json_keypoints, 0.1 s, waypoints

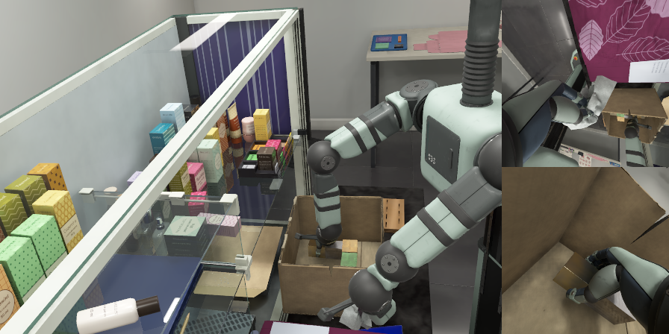R 330 -374 33, 15 -23 -96, -48 -87 13, 48, tips 13 9 105, 18 72 106, 3 67 105, -10 68 102. L 415 226 359, 3 -93 -36, 55 -28 79, 0, tips 8 -38 103, 18 -40 105, 3 -44 108, -10 -38 102. Base. Camera 702 966 1093, -11 -88 -46, -98 19 -11
{"right": {"points": [311.6, -345.7, 147.8, 346.5, -344.3, 28.1, 313.6, -403.3, 37.2], "thumb": [12.6, 8.6, 104.6], "index": [17.6, 71.5, 105.7], "middle": [3.4, 67.3, 105.1], "ring": [-10.3, 67.8, 102.0]}, "left": {"points": [411.4, 337.5, 402.0, 420.9, 222.7, 366.7, 409.9, 228.4, 351.0], "thumb": [8.5, -38.0, 103.1], "index": [18.0, -40.3, 104.9], "middle": [2.6, -44.3, 108.1], "ring": [-10.4, -38.2, 102.5]}, "base": [0.0, 0.0, 0.000]}

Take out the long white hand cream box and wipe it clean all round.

{"right": {"points": [311.9, -345.9, 148.6, 343.9, -348.2, 29.3, 315.2, -398.9, 37.1], "thumb": [12.6, 13.7, 104.6], "index": [17.6, 67.5, 105.7], "middle": [3.4, 61.1, 105.1], "ring": [-10.3, 61.4, 102.0]}, "left": {"points": [412.0, 337.1, 401.9, 421.3, 222.4, 366.5, 410.3, 228.1, 350.8], "thumb": [16.9, -63.4, 88.4], "index": [15.3, -23.6, 96.3], "middle": [4.5, -29.1, 99.5], "ring": [-10.4, -38.4, 102.4]}, "base": [-0.1, 0.3, 0.000]}
